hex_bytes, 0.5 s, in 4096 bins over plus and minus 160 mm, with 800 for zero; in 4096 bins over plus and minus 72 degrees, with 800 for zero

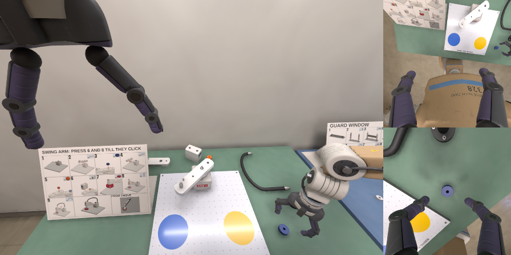R 356 578 228, 0 100 0, 64 0 -77, 72, tips 0 -45 146, 0 44 147. L -123 114 152, 0 100 0, 98 0 22, 126, tips 0 75 146, 0 -74 147. Base. Camera 659, 0 58 81, 100 0 0

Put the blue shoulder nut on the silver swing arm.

7EC7FC89F8008008007FF8008428008007C4800800800800800800800000800800800800800800800800800
